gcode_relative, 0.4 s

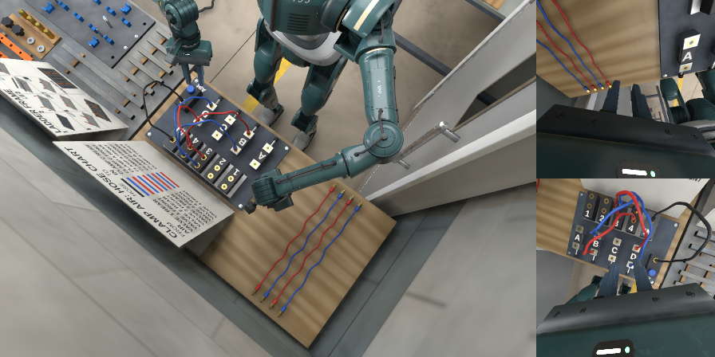R 400 -95 284, 31 20 -93, 52 -86 -1, 26. L 474 300 167, -32 12 -94, -51 -86 6, 21. Base. Camera 640 366 1208, -15 -12 -98, -62 79 0

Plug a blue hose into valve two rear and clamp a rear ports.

T1 G91 G1 X16.1 Y8.9 Z10.2 A3.0 B-3.7 C8.0 S32.4
T2 G91 G1 X-24.0 Y40.0 Z-13.1 A7.1 B7.8 C9.9 S21.1
